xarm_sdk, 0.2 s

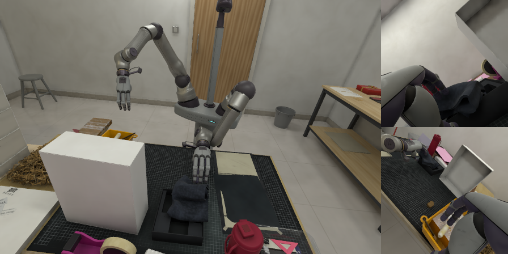R 519 -302 204, 0 1 -100, 83 55 0, 60, tips 16 13 137, 26 89 138, 6 90 138, -15 90 133. L 741 206 86, 71 25 -66, -62 -23 -75, 56, tips 16 -15 137, 26 -88 138, 6 -88 138, -15 -88 134. Camera 1281 368 654, -81 -31 -50, -40 91 7
right.set_servo_cartesian([519.0, -301.8, 203.5, 179.7, -0.4, 123.5])
right.set_gripper_position(485)
right.move_thumb(16.5, 13.1, 137.1)
right.move_index(26.0, 89.5, 138.1)
right.move_middle(5.5, 90.3, 137.8)
right.move_ring(-15.3, 90.3, 133.3)
left.set_servo_cartesian([741.0, 205.5, 86.0, -131.3, -0.2, -70.0])
left.set_gripper_position(449)
left.move_thumb(16.4, -15.4, 136.8)
left.move_index(25.8, -87.7, 138.3)
left.move_middle(5.5, -87.7, 137.9)
left.move_ring(-15.1, -88.4, 133.6)

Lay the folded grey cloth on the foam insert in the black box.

right.set_servo_cartesian([519.1, -301.8, 203.5, 179.7, -0.4, 123.5])
right.move_thumb(16.6, 12.4, 137.1)
right.move_index(26.0, 90.2, 137.7)
right.move_middle(5.5, 90.7, 137.9)
right.move_ring(-15.5, 90.3, 133.3)
left.set_servo_cartesian([746.6, 208.9, 89.6, -137.3, -0.3, -69.9])
left.move_thumb(16.6, -15.5, 136.8)
left.move_index(25.3, -87.2, 138.8)
left.move_middle(5.5, -87.8, 137.9)
left.move_ring(-15.6, -88.4, 133.6)
